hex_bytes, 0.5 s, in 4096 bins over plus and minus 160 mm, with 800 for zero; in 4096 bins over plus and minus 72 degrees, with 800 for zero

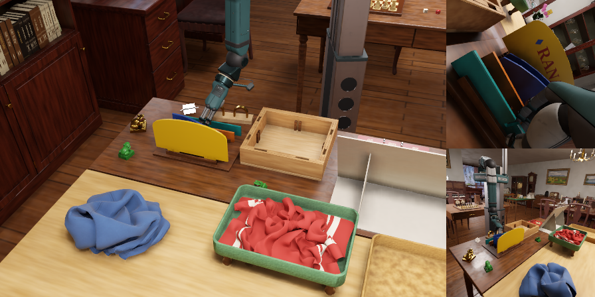R -98 929 1330, -40 92 1, -37 -15 -92, 10, tips 15 34 124, 21 58 126, 4 59 125. Base. Camera 972, -3 62 78, 100 5 0

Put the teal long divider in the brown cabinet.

800800800800800800FFF80F8B17CC7F77767D37FF7B67E8800800800
